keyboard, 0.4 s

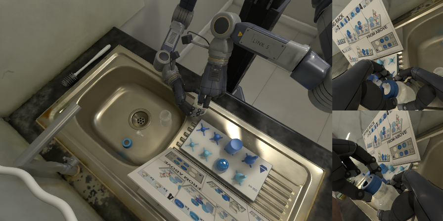R 116 623 306, 91 26 -33, -34 0 -94, 46, tips 15 16 124, 20 77 126, 4 77 126, -12 79 122, -28 74 109. L 112 567 306, 0 100 0, 20 0 98, 37, tips 14 -19 124, 24 -70 126, 6 -71 126, -10 -43 55, -22 -42 51. Base. Camera 835, -3 91 41, 100 4 0

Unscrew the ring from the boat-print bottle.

R> x15 L> r4 x15
